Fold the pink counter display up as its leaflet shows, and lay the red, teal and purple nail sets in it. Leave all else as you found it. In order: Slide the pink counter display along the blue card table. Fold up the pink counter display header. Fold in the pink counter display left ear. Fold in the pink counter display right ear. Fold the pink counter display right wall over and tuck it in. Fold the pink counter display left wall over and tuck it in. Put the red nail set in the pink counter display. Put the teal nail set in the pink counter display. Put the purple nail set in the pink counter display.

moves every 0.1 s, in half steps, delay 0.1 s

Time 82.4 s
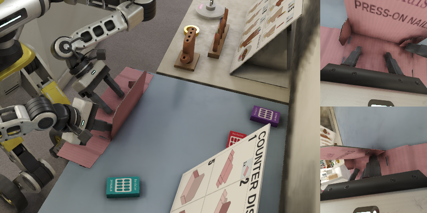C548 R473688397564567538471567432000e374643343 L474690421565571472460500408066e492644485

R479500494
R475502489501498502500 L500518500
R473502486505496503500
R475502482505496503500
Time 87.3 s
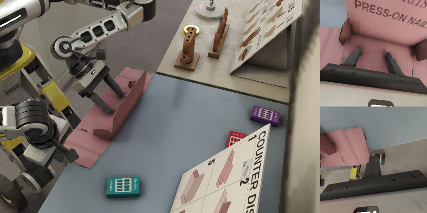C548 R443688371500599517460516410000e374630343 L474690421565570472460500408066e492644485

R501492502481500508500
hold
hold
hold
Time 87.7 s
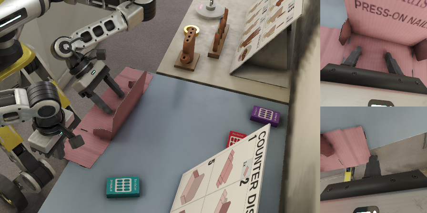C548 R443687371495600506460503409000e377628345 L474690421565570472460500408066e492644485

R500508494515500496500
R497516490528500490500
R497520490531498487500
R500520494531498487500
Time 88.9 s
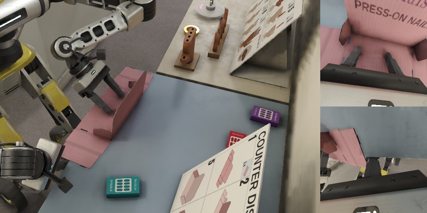C548 R443698372516581556468558425000e362645341 L474690421565570472460500408066e492644485

R504490505
R503490503
R501488502
R501488502
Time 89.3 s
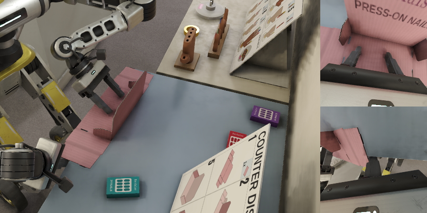C548 R444695373517581557468559426000e362645341 L474690421565570472460500408066e492644485

R501488502497500503500
R501490502495500504500e506486500
R501490502495500504500e507482499
R503490500494500502500
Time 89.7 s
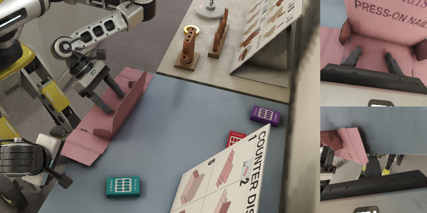C548 R444692373516582555467557424000e363642341 L474690421565571472460500408066e492644485

R503494500
hold
L500516500
hold
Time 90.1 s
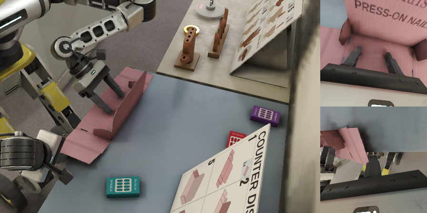C548 R444691373515584553467555423000e364641341 L474690421565571472460500408066e492644485

R501500502
R503492503494500502500 L500518500
R504486505488500505500
R504482505482500507500
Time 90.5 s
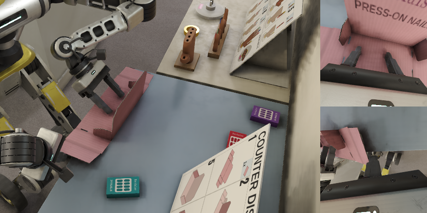C548 R444689373514586549466551421000e365639341 L474690421565571472460500408066e492644485

R502482506478500511500
R504482507473500512500
R505482509472500513500
R506484510470500514500
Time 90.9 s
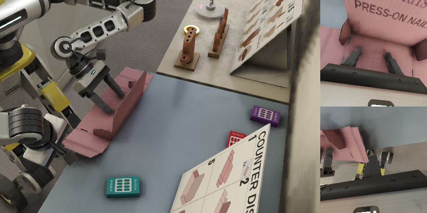C548 R444685375506595532462532413000e371633342 L474690421565570472460500408066e492644485

R506486510470500514500
R506486513472500513500
R507486515475500511500
R507490515479500510500
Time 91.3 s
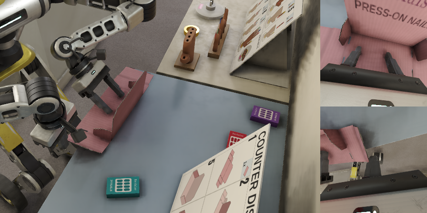C548 R445682377497599512460509409000e380627346 L474690421565570472460500408066e492644485

R507492515484500506500
R509494516490500503500
R510494515
R506498508498500501500
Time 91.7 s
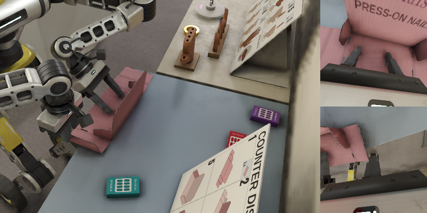C548 R447680381493600503460500408000e385624349 L474690421565570472460500408066e492644485

R504500502
hold
hold
R501508502
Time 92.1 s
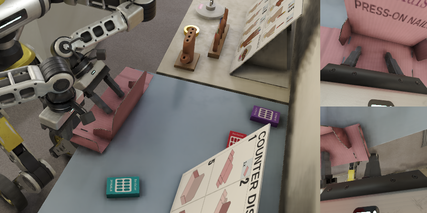C548 R447680381493600503460500408000e386624349 L474690421565570472460500408066e492644485

R503514503
R503516503
R503514503
R503506503
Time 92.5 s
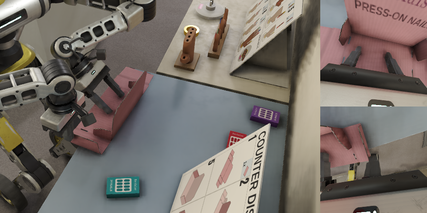C548 R448682382494600503460500408000e386625349 L474690421565570472460500408066e492644485

R504496505
R505488509
R506484513
R508484519
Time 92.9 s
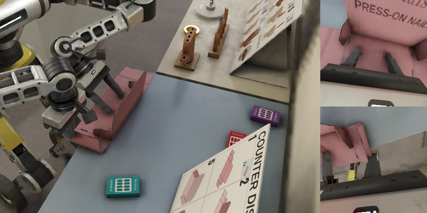C548 R448680384493600503460500408000e388624350 L474690421565570472460500408066e492644485

R512484524
R512486527
R512490527e519486513
R513494528
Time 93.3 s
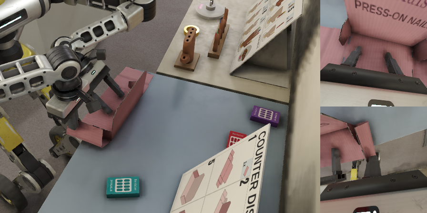C548 R451677389493600503460500408000e391621352 L474690421565571472460500408066e492644485

R515496527
R513500525
R513502525
R511504525
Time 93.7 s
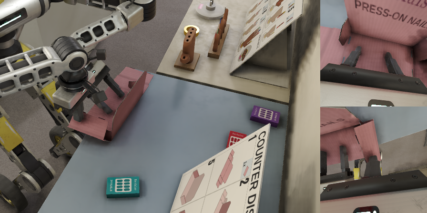C548 R453676395493600503460500408000e396620355 L474690421565570472460500408066e492644485

R511508522
R511510519
R510510518
R507508515
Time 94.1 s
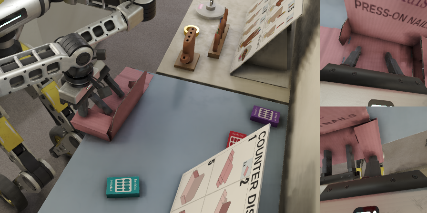C548 R455678400493600503460500408000e399621358 L474690421565570472460500408066e492644485

R506508510
hold
hold
hold
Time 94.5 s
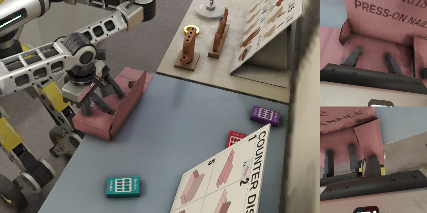C548 R456678402493600503460500408000e401621359 L474690421565570472460500408066e492644485

R499502493500500500514
R497502487500500500519
R498502488
R499502493501500502506
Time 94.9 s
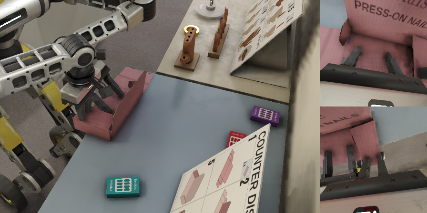C548 R455678400494600503460500408019e399621358 L474690421565570472461500408066e492644485

R499502493
R499502493500500500506
R498502494
R499502496500500500506
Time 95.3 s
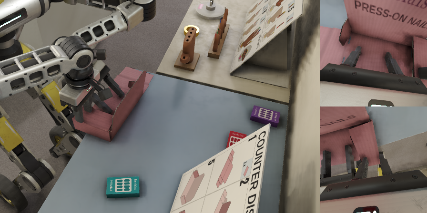C548 R455678399494600503460500408031e398622357 L474690421565570472461500408066e492644485

R499502496
R499504496
R500506497
R502510499
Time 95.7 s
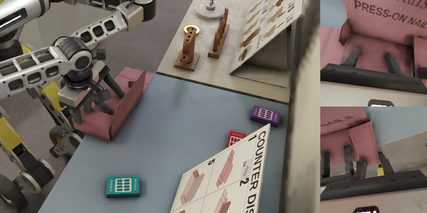C548 R454679398494600503460500408037e398622356 L474690421565570472461500408066e492644485

R502512499
R502516499
R502520499
R500522497
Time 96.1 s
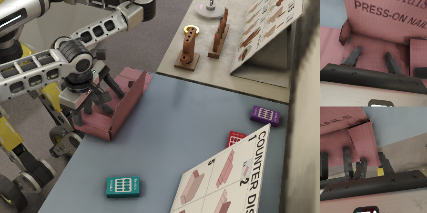C548 R454682398494600503461501408037e398623356 L474690421565570472461500408066e492644485

R500520497
R500518497
R500512497
hold
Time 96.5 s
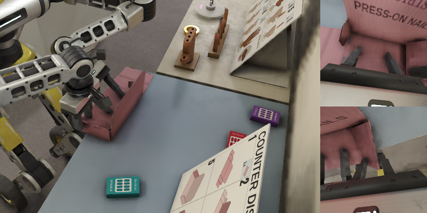C548 R454685398493600503460500408037e398625356 L474690421565570472461500408066e492644485

hold
R502504499500500500496
R503506500500500500492
R500508500
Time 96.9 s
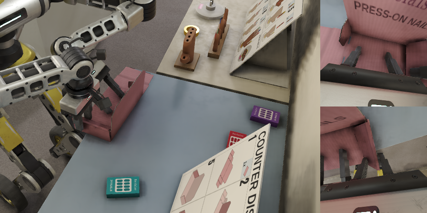C548 R454685398494600503460501408029e398625356 L474690421565570472461500408066e492644485

R500508500500500500496
hold
R500506497498500501496
R500508497
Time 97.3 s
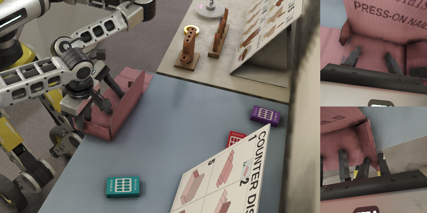C548 R454686398494600503460500408022e398626356 L474690421565570472461500408066e492644485

R500508497501500502493
R500508497501500502495
R502508499500500500496
R500508497
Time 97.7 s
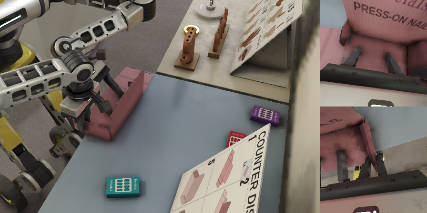C548 R454687397493600503460500408016e398626355 L474690421565570472461500408066e492644485

R499508496500500500497
R499508496500500500497
hold
hold
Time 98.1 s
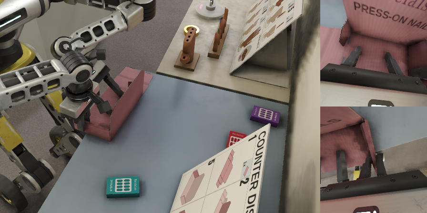C548 R454687397494600504461501408014e398626355 L474690421565570472461500408066e492644485

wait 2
R499508496498500501495
R499510493
Re501494502
R498510494497500503504
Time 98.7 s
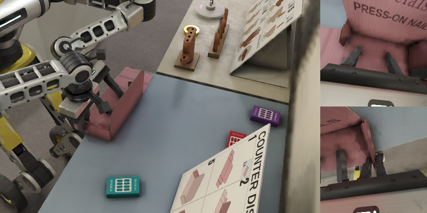C548 R454687397495600504461502408013e397626355 L474690421565570472461500408066e492644485

hold
hold
hold
R499508496497500503492
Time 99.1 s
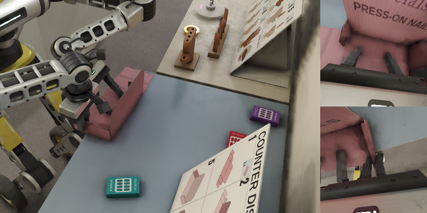C548 R454687397495600504461502408012e397626355 L474690421565570472461500408066e492644485

R499506496
R500504497
hold
hold
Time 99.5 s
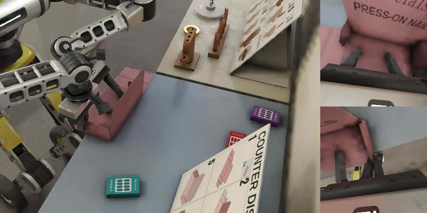C548 R453687396494600503460500408006e397625355 L474690421565570472461500408066e492644485

R503502500500500500497
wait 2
R503502500500500500515
R503502500501500502508
hold
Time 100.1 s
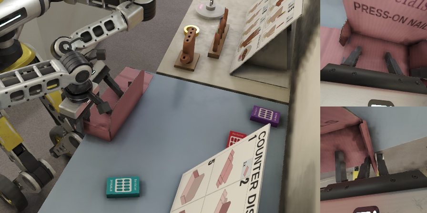C548 R454688396493600503460500408015e398625355 L474690421565570472461500408066e492644485

R499502498500500500500
hold
R502502499
hold
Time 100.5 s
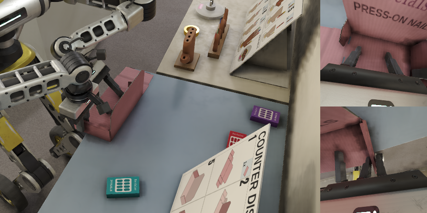C548 R454688396494600503460500408014e397625355 L474690421565570472461500408066e492644485

hold
hold
R500502497500500500497
hold
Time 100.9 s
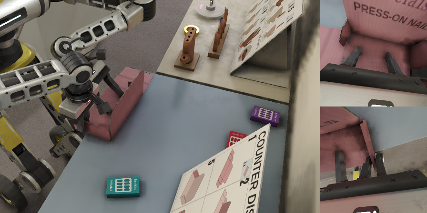C548 R454688396494600503460500408011e397626355 L474690421565570472461500408066e492644485

R500502497500500500497
hold
R500502497498500501497
hold
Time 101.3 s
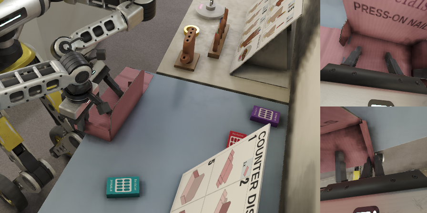C548 R454688396494600503460500408006e397625355 L474690421565570472461500408066e492644485

R502502499
hold
hold
R502502499500500500507
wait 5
R502504499
R502506499
R503508500
R503510500
R503512500
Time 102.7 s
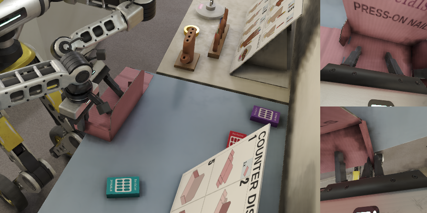C548 R454688396494600503460500408006e398625355 L474690421565570472461500408066e492644485

R501514502
R501516502
hold
hold
